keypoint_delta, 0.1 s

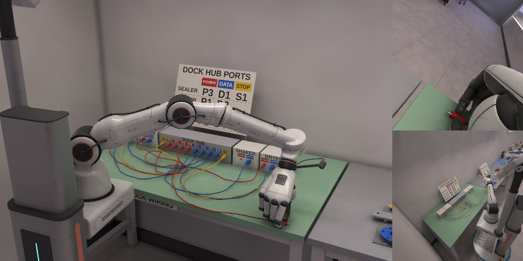R 291 833 1296, 0 100 0, -50 0 -86, 0, tips 25 52 154, 26 81 156, 9 61 105, -14 57 93, -30 56 84. Base. Camera 831, 0 35 94, 100 1 0

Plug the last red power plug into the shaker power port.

R500502500499499501499499501t503523487i504479487m500499496r500500496l501500496
